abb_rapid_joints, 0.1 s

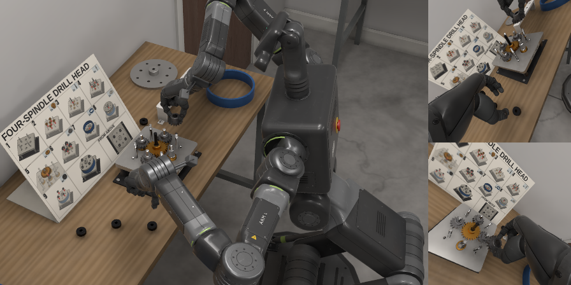R joints 142 12 -101 118 -87 87 -64, 395 8 173, 0 0 -100, 97 -25 0, 10, tips 15 30 124, 15 66 125, 7 45 63, -10 43 56, -22 41 51. L joints 122 86 -98 128 103 -64 -4, 392 281 111, 0 0 -100, -70 72 0, 39, tips 15 -20 125, 24 -74 126, 6 -74 126, -10 -40 66, -21 -39 59. Torso joints 182. Camera -45 1357 1391, 17 -71 -68, -97 -23 0
T_ROB_R: MoveAbsJ [141.6,12.3,-100.9,117.5,-86.9,87.3,-63.9], vmax, fine, tool0;
T_ROB_R: g_MoveTo 10.3;
T_ROB_R: Set_thumb [15.4,30.0,124.3];
T_ROB_R: Set_index [15.1,65.9,124.9];
T_ROB_R: Set_middle [6.6,44.5,62.9];
T_ROB_R: Set_ring [-9.9,43.2,55.7];
T_ROB_R: Set_little [-21.8,41.4,50.7];
T_ROB_L: MoveAbsJ [122.2,86.4,-97.9,127.6,102.7,-63.9,-4.1], vmax, fine, tool0;
T_ROB_L: g_MoveTo 38.6;
T_ROB_L: Set_thumb [14.8,-20.0,124.6];
T_ROB_L: Set_index [23.6,-73.7,125.6];
T_ROB_L: Set_middle [6.1,-73.6,125.6];
T_ROB_L: Set_ring [-9.6,-40.3,65.9];
T_ROB_L: Set_little [-21.1,-39.0,59.2];
Set_torso [182.2];

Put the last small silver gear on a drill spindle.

T_ROB_R: MoveAbsJ [140.7,11.9,-99.4,117.4,-88.8,85.0,-68.3], vmax, fine, tool0;
T_ROB_R: g_MoveTo 0.0;
T_ROB_R: Set_thumb [16.0,40.8,121.3];
T_ROB_R: Set_index [16.5,56.2,122.3];
T_ROB_R: Set_middle [6.6,44.6,63.0];
T_ROB_R: Set_ring [-10.0,43.4,55.3];
T_ROB_R: Set_little [-21.4,41.4,50.8];
T_ROB_L: MoveAbsJ [121.0,87.3,-98.2,125.7,106.5,-64.0,-12.8], vmax, fine, tool0;
T_ROB_L: g_MoveTo 39.2;
T_ROB_L: Set_thumb [15.0,-20.3,124.7];
T_ROB_L: Set_index [23.6,-73.9,125.6];
T_ROB_L: Set_middle [6.1,-74.6,125.6];
T_ROB_L: Set_ring [-9.7,-40.4,66.0];
T_ROB_L: Set_little [-20.9,-39.0,59.2];
